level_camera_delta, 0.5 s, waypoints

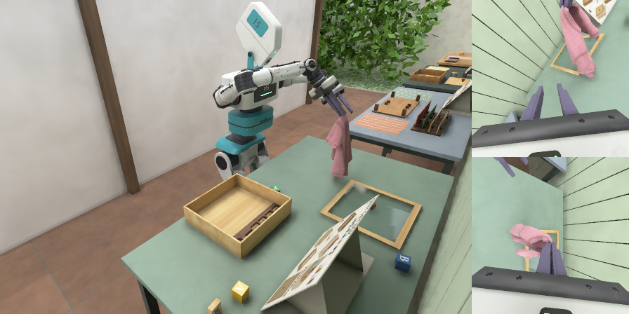R 470 437 1183, 61 75 -27, 48 -62 -63, 3. L 573 509 1381, 41 52 -75, -85 52 -11, 36. Base. Camera 801, -1 48 88, 100 3 0

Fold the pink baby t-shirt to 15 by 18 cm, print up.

R500500500500500500498 L483502495506527467500 B500500500
